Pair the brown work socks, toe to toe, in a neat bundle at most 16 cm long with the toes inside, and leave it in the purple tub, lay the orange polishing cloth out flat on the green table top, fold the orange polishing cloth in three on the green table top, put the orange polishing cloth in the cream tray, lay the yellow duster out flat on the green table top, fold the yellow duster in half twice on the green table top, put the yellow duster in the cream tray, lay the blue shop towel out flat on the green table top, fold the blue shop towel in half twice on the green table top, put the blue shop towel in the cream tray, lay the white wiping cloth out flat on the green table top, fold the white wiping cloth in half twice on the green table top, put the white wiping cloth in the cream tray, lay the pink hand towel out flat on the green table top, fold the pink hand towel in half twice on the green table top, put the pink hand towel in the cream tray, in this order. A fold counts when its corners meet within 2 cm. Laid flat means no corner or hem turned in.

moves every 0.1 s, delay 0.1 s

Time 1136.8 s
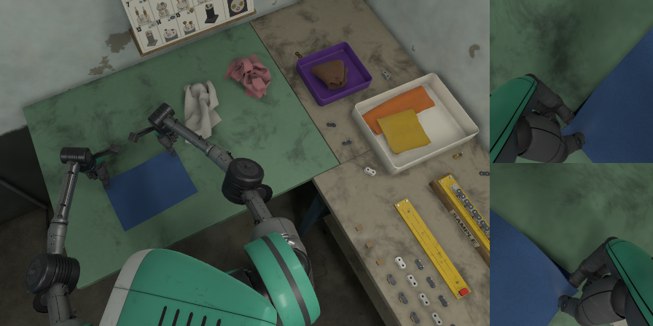C567 R440796385528587459450550571000t515538624i516557625m506544574r490539565l479538559e502728333 L388795356516587453528450418000t515464624i516442625m506456574r490459565l479462558e389732275

R496498507t499492500i499506500 L498499506t500507500i499494500r500501501
R496499508t499494500 L496499508t500502500i500498500
R496499508t499491500i499508500 L496499509t499507500i499493500
R496498508t500497500i500503500 L496498509t500502500i500498500
R497495507t500495500i500505500 L497494507t500505500i500495500
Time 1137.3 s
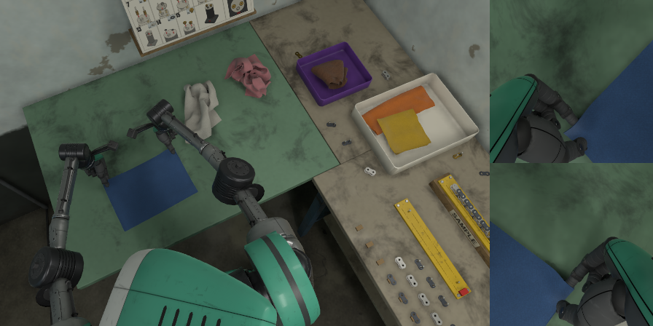C567 R438795389528587459450550571011t515528624i515565625m506544574r490540566l479539560e492723331 L387795359516586452528450418011t515472625i515435625m506456574r490460566l479461559e394728280

R497491505e474480491 L497491505t500502500i500498500
R498486504 L498487504t500503500i499497500
R498485503501499500500e504496504 L498485503501500500500
R499487503503497502500 L500487500503502500500
R501490498504495504500 L501489498506505501500i500499500
